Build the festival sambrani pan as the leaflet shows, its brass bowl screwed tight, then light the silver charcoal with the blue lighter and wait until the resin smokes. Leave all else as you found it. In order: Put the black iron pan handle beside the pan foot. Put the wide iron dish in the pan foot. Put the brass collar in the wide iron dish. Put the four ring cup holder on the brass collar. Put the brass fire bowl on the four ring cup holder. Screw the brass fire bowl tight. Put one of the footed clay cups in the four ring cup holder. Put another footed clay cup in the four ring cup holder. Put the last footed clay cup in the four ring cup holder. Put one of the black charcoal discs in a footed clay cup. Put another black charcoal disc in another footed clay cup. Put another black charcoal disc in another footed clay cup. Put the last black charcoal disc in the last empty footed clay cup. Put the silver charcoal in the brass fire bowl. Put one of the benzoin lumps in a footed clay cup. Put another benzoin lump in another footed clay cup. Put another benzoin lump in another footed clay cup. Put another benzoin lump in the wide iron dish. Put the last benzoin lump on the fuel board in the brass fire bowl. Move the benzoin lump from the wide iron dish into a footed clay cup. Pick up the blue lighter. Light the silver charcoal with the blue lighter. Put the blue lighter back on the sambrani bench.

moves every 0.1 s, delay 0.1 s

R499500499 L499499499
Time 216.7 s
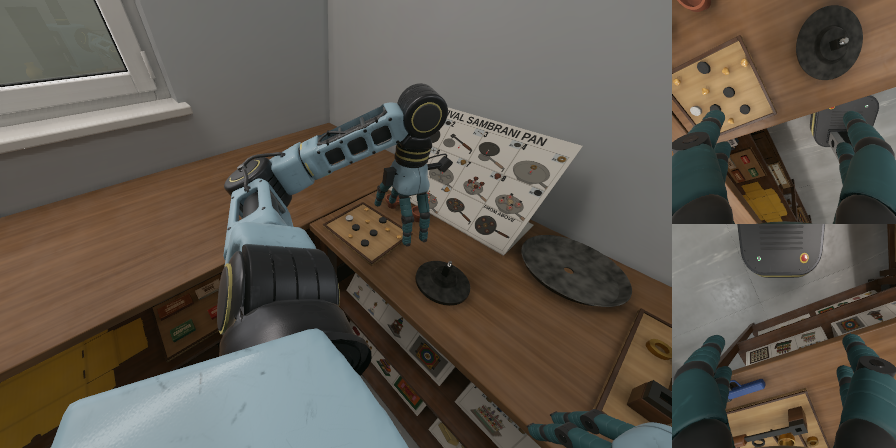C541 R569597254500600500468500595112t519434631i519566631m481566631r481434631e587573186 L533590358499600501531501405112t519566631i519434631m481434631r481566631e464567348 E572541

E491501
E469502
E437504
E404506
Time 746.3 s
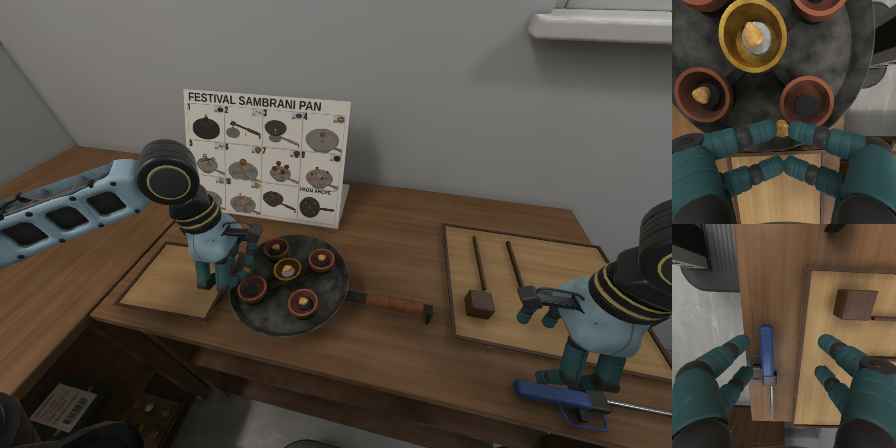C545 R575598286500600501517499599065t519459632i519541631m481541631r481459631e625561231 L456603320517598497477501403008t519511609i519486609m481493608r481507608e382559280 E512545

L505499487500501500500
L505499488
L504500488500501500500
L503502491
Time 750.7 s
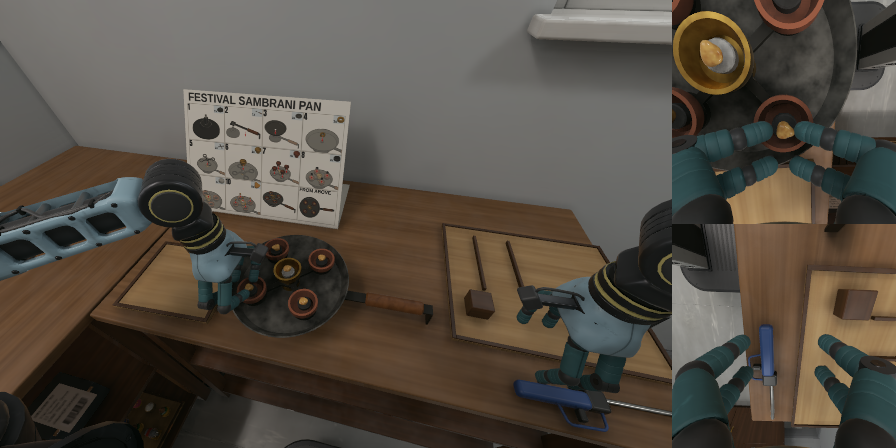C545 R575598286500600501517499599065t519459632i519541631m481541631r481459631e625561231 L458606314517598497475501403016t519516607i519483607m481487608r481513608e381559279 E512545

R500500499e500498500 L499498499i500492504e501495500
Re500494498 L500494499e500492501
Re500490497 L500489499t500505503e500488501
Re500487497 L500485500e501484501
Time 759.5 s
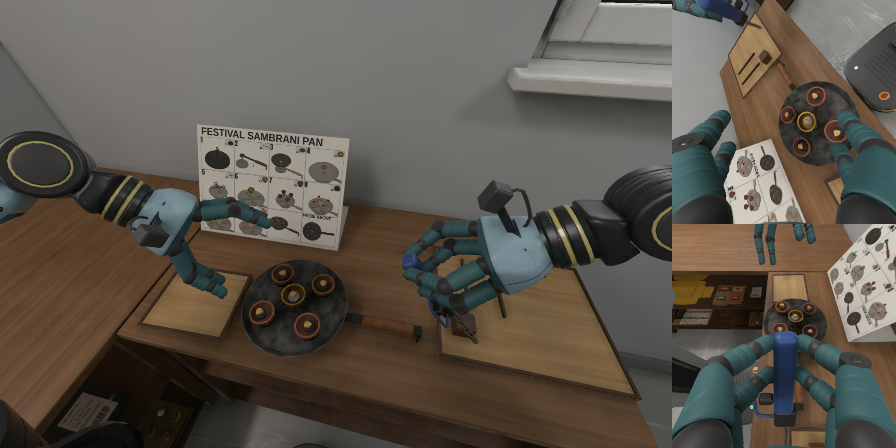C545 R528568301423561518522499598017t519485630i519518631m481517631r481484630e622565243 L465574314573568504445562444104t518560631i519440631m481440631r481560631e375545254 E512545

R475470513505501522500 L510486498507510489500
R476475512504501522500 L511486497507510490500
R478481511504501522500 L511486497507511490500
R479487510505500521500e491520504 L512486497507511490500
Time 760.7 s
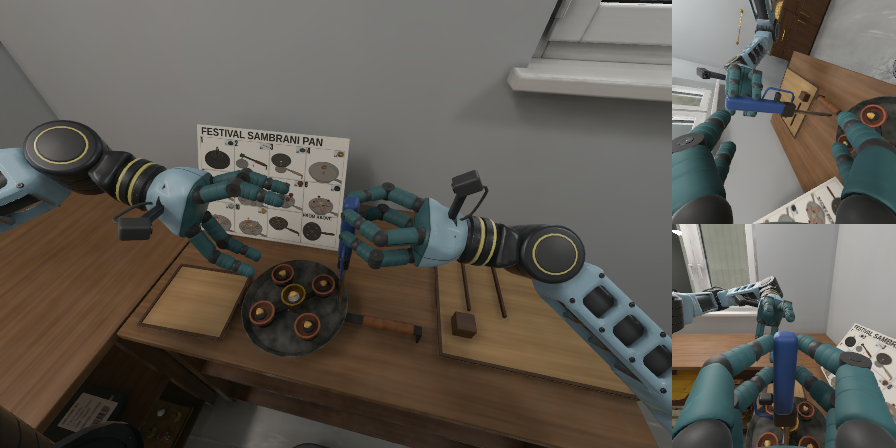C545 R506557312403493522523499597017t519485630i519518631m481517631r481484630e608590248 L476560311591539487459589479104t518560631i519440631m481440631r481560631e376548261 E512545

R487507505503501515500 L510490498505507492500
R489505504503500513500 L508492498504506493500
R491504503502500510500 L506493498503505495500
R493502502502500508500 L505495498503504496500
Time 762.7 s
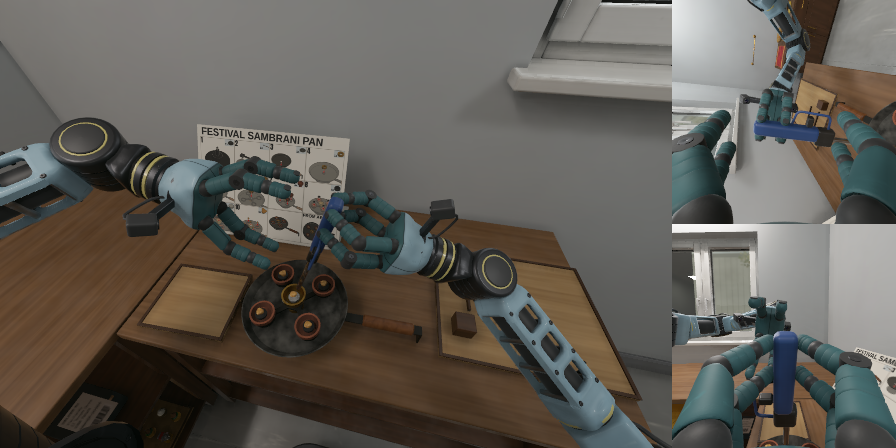C545 R500559315407470522523500597017t519485630i519518631m481517631r481484630e592606245 L481556310593530480468594490104t518560631i519440631m481440631r481560631e378549267 E512545

L515504495499500500500
L518504495
L518504494
L518504495
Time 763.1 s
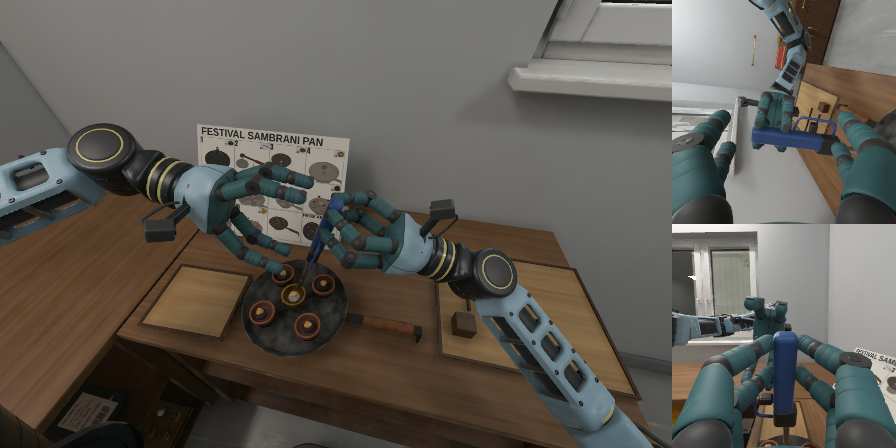C545 R500559315407470522523500597017t519485630i519518631m481517631r481484630e592606245 L486557309593529479468594489104t518560631i519440631m481440631r481560631e378550269 E512545

L516503495
L513502495
L509501496
hold
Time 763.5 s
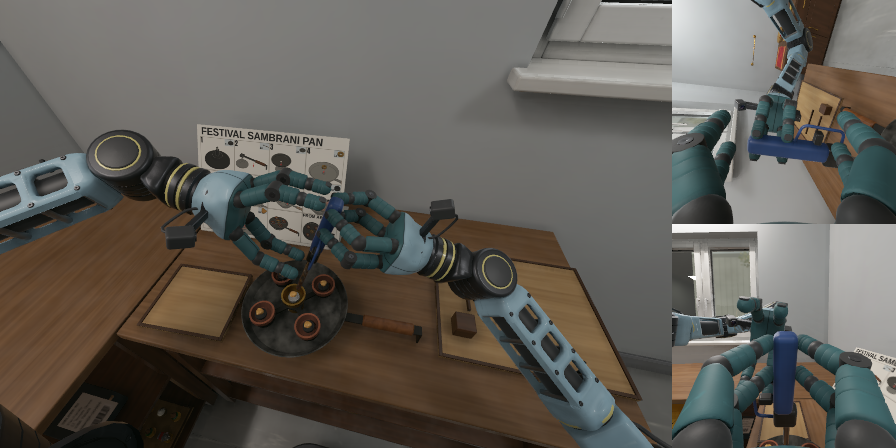C545 R500559315407470522523500597017t519485630i519518631m481517631r481484630e592606245 L490558308593530479468594489104t518560631i519440631m481440631r481560631e380550273 E512545

hold
hold
hold
Rt499524488i500459472m500460471 L501500499
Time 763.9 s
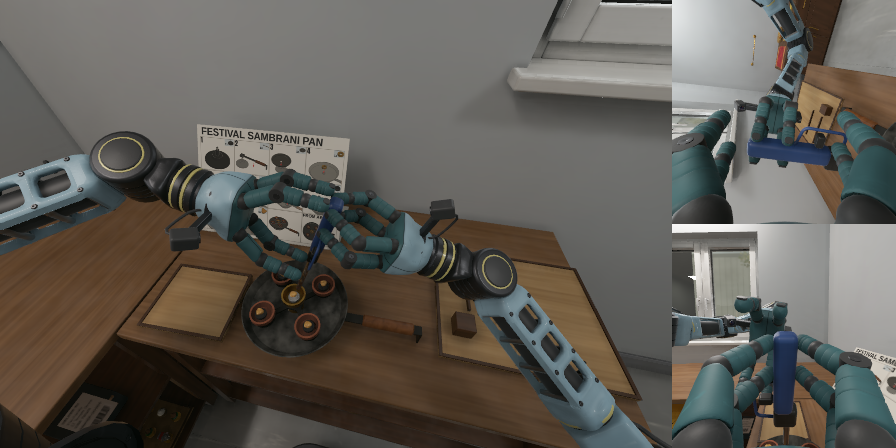C545 R500559315407470522523500597017t519485630i519518631m481517631r481484630e592606245 L491559308593529479468594489104t518560631i519440631m481440631r481560631e380551273 E512545

L503500499
L505501498
L506501498
L506501497
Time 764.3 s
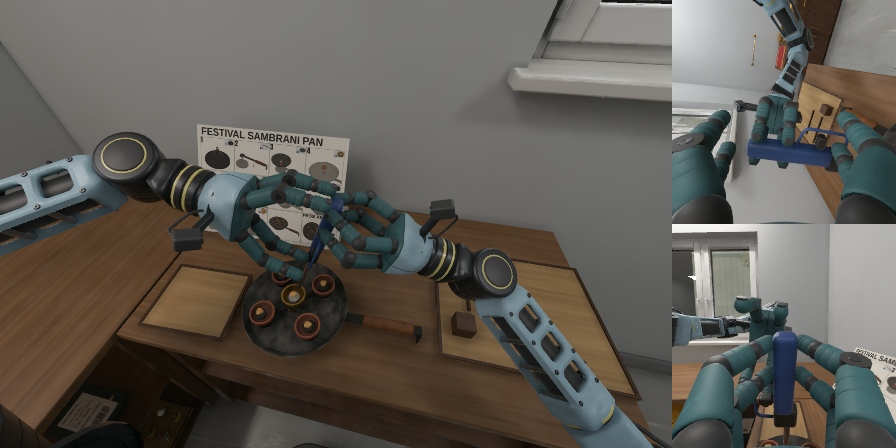C545 R500559315407470522523500597017t518485630i519518631m481517631r481484630e592606245 L492559308593529479468594489104t518560631i519440631m481440631r481560631e380551274 E512545

L507501497
L507502497
L507502497
L506502498
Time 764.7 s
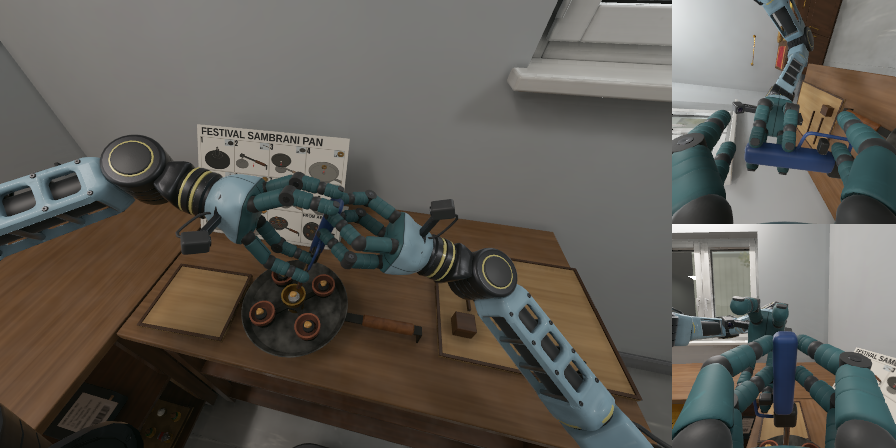C545 R500559315407470522523500597017t518485630i519518631m481517631r481484630e592606245 L494560307593529479468594489104t518560631i519440631m481440631r481560631e381551275 E512545

L505501498
hold
hold
hold
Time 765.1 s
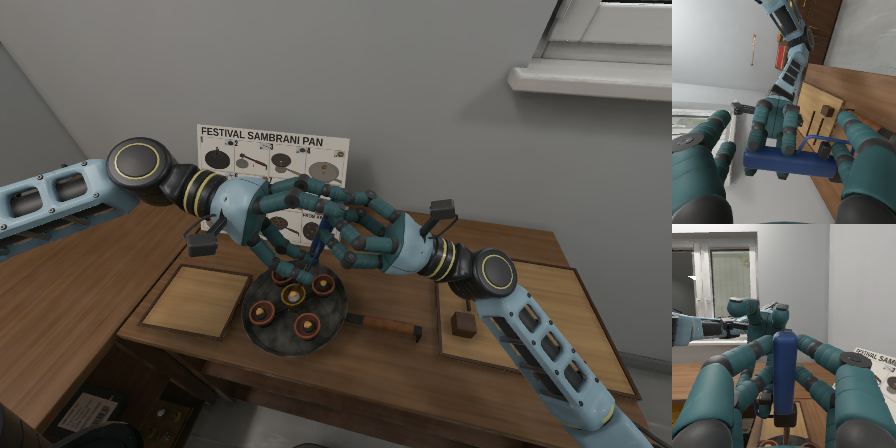C545 R500559315407470522523500597017t518485630i519518631m481517631r481484630e592606245 L495560307593530479468594489104t518560631i519440631m481440631r481560631e381552276 E512545

hold
Lt500488500i500512500m500512500r500488500
hold
Lt500489500i500512500m500512500r500488500
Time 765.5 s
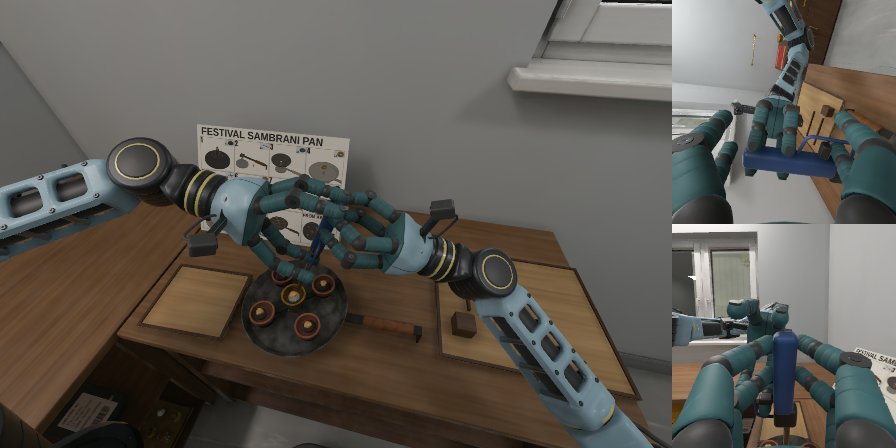C545 R500559315407470522523500597017t518485630i519518631m481517631r481484630e592606245 L495560307593530479468594489093t518554631i519445631m481445631r481556631e381552276 E512545

Lt500502500i500501501m500501501r500496501
Lt500497501i500509502m500510502r500487502
Lt500489502i500520502m500522502r500474502
Lt500483500i500528499m500530499r500467500
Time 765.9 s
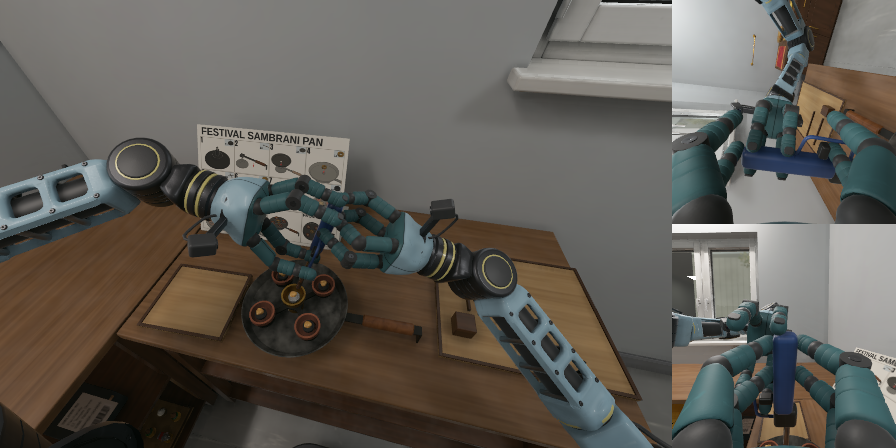C545 R500559315407470522523500597017t518485630i519518631m481517631r481484630e592606245 L495560307593529479468594489072t518546632i519457633m481451632r481551632e381552276 E512545

Lt500487500m500529499r500470499
Lt500507499i500487498m500502499r500499499
Lt500511499m500502498r500499498
Lm500503498
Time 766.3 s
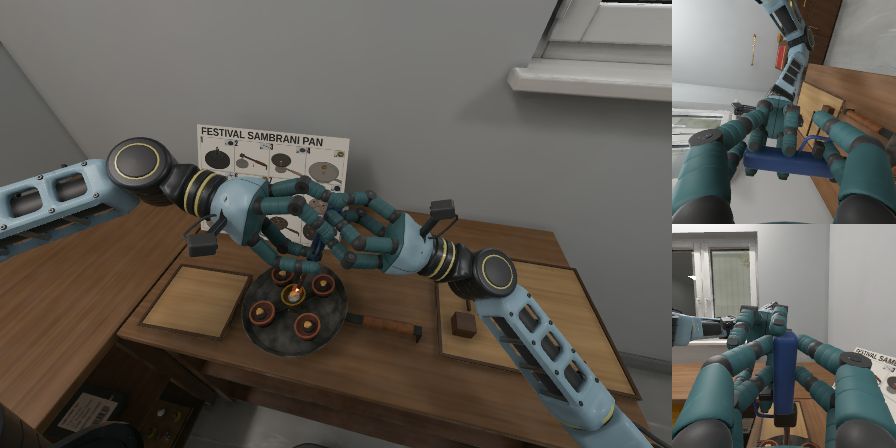C545 R500559315407470522523500597017t518485630i519518631m481517631r481484630e592606245 L495560307593530479468594489056t518540632i519468632m481450632r481550632e381552276 E512545

Lm500506499r500493499
L500499499m500507499r500491500
Lm500507500r500490501
Lm500508500r500489501
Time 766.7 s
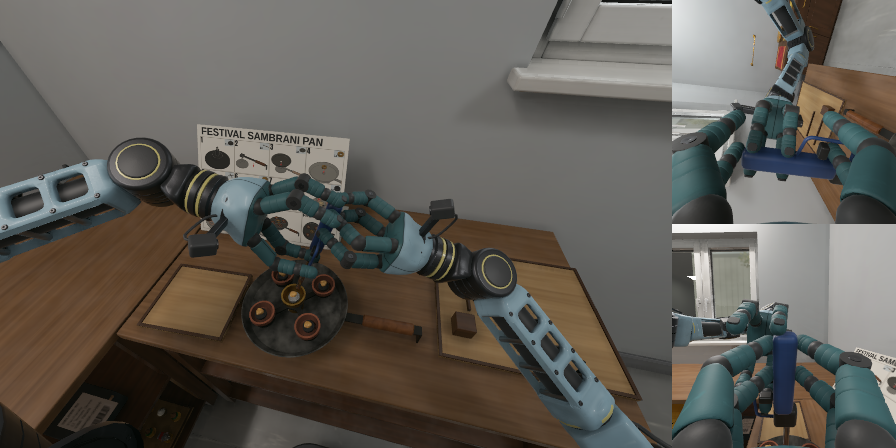C545 R500559315407469522523500597017t518485630i519518631m481517631r481484630e592606245 L496560307593530479468594489076t518546631i519454631m481450630r481552630e381552276 E512545

Lm500509501r500488501
Lr500487501
Lm500510501r500486501
Lm500511501r500485501
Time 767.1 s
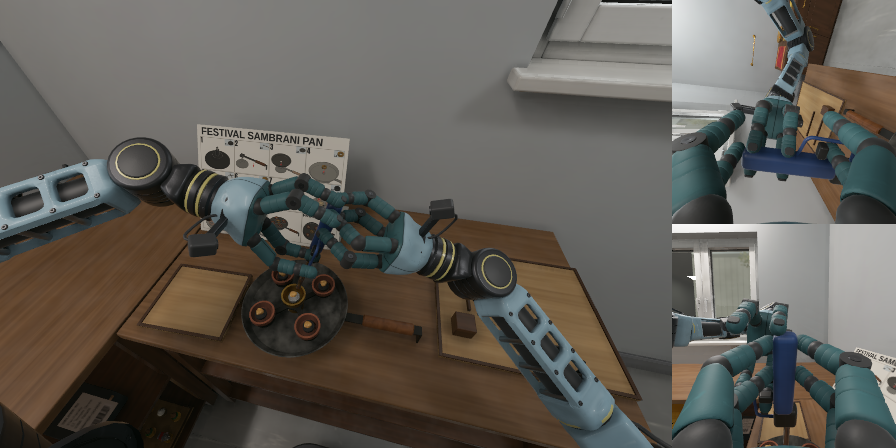C545 R500559315407470522523500597017t518485630i519518631m481517631r481484630e591606245 L495560307593530479468594489076t518546631i519454631m481450630r481551630e381552276 E512545

Lr500485501
Lm500512501r500485501
Lr500484501
Lm500513501
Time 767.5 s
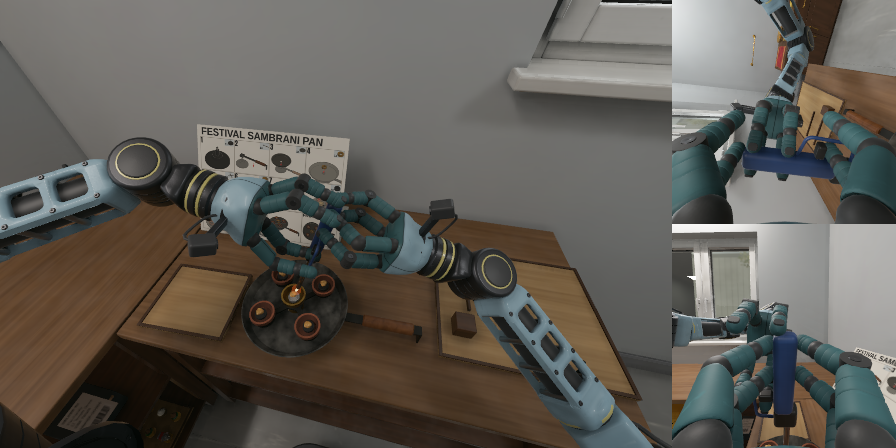C545 R500559315407470522523500597017t518485630i519518631m481517631r481484630e592606245 L495560307593530479468594489076t518546631i519454631m481450630r481549631e381552276 E512545

R501502499 L499501499m500514501
R501504499 L499503500r500484500
R500507499 L499506500m500515501
R500509499 L499508500r500483500
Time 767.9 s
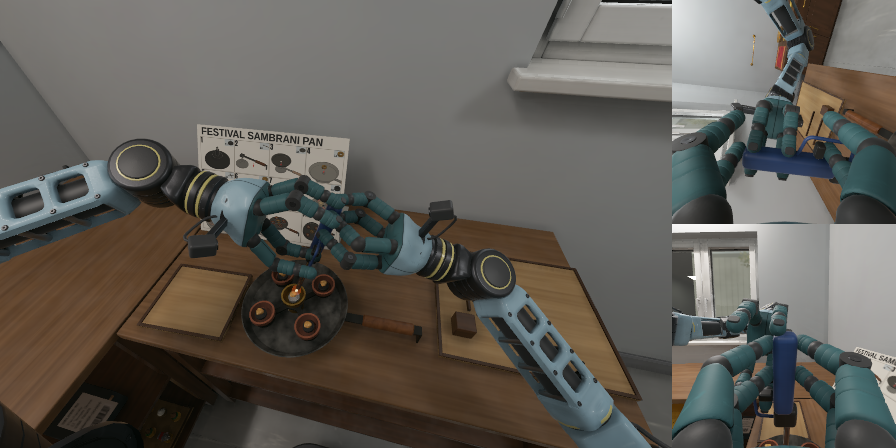C545 R500560315407470522523500597017t518485630i519518631m481517631r481484630e591606245 L495561307593530479468594489076t518546631i519454631m481451631r481548631e381552276 E512545

R500510499 L499510500m500515500
R500511499 L499511500m500516500
R500511499 L499511500r500482500
R500511500 L499511500m500517500
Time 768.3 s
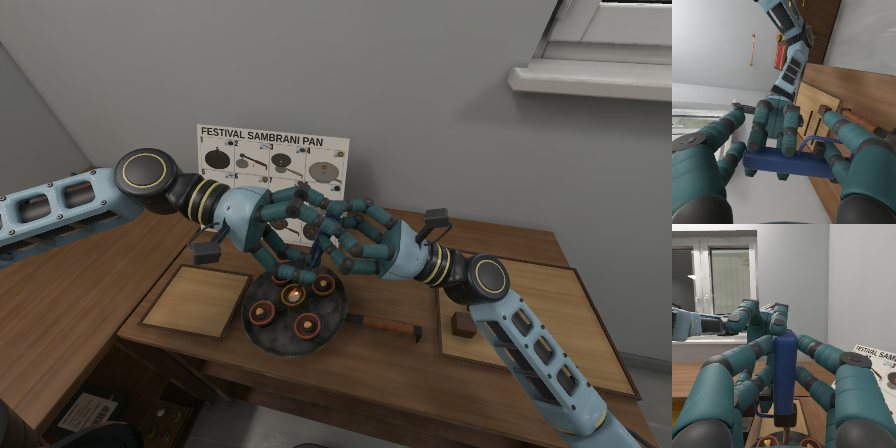C545 R500564316407469522523500597017t518485630i519518631m481517631r481484630e590608243 L495565307593529479468594489076t518546631i519454631m481451631r481548631e381552276 E512545

R500509500 L499509500r500482500
R500508499 L499508500r500482500
R500506499 L499506499m500518500
R501504499t501524489r500539474 Lr500481500
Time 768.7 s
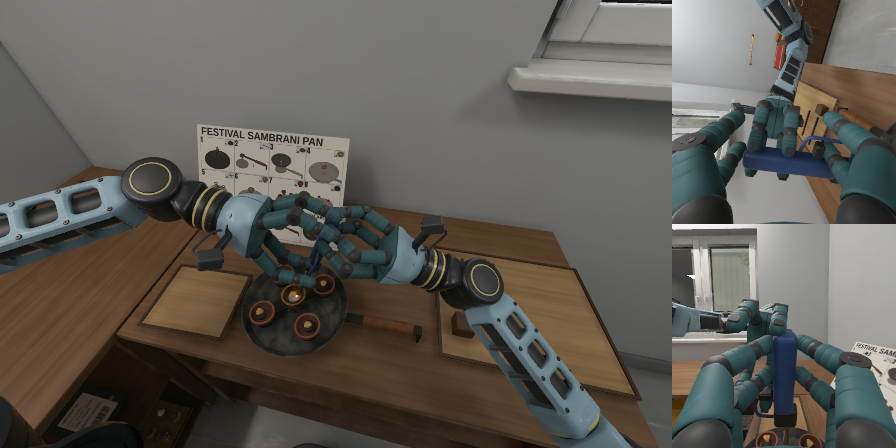C545 R499567316407469522523500597017t518485630i519518631m481517631r481484630e588609242 L495568308593529479468594489076t518546631i519454631m481451631r481547631e381553276 E512545

hold
L500500499m500519499r500481499
Lm500520499
hold
